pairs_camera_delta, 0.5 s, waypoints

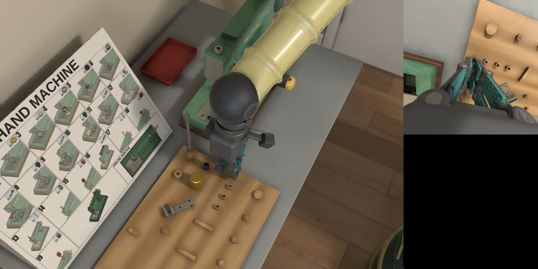R 57 69 918, 1 57 82, -51 71 -49, 8. Base. Camera 840, -1 -57 -82

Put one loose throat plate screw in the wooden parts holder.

position x=+0 y=+3 z=+4 grip=-7
